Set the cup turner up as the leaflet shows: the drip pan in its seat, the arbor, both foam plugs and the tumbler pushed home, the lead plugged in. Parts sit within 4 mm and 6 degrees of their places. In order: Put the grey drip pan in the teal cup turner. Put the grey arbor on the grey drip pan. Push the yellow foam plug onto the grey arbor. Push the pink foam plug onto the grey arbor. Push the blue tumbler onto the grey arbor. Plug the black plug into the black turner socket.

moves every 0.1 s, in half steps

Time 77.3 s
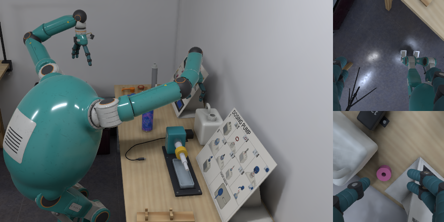C528 R548695664508600497418509557058t500462645i512538646m488538647e524653595 L391667708500600500571500429126t500575645i512426647m488426647e325644708

R528544503495468485500
R528542501496472487500
R524538500497476491500
R516522499499486496500
hold
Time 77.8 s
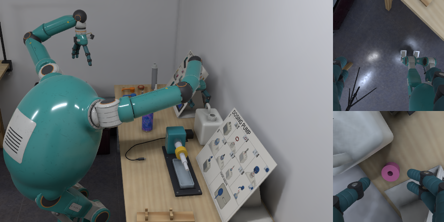C528 R554705664518598496409518536058t500462645i512538646m488538647e525657594 L391667708500600500571500429126t500575645i512426647m488426647e325644708

hold
hold
R512516502503494494500
R526534503504490491500
R534542504505494495500e505514495
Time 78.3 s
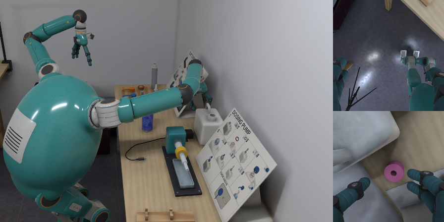C528 R558710665523597499408522533058t500462645i512538646m488538647e526659593 L391667708500600500571500429126t500575645i512426647m488426647e325644708

R535542508508502499500
R528536513511512506500
R519532518512522514500
R507528518509530516500
R498524514507532516500
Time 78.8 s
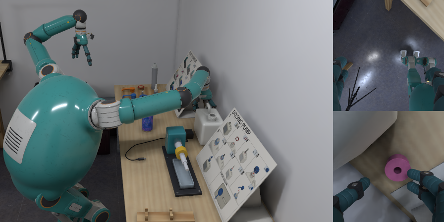C528 R563719669514599505414509550058t500462645i512538646m488538647e525664597 L391667708500600500571500429126t500575645i512426647m488426647e326644709

R488528510506532511500
R485536505503530507500
R486540501500522502500
R490538500498514498500
R494524499
